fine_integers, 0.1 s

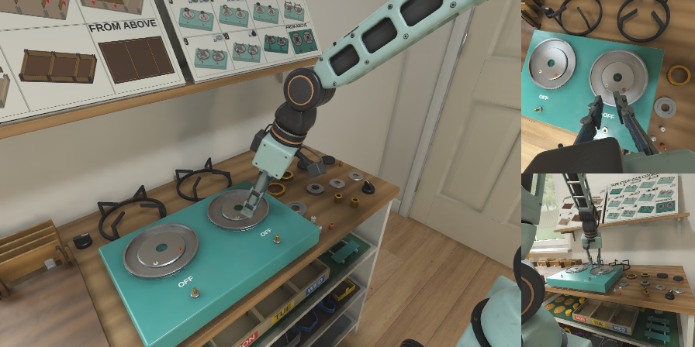R 506 121 894, 32 21 -92, 47 -88 -3, 26. Base. Camera 101 426 1291, 66 -53 -53, -64 -77 -2
50596,12081,89428,-28772,-7095,-5593,2602,0,0,0

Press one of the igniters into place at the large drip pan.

49534,7826,89528,-29715,-5368,-4139,2604,6,-12,0
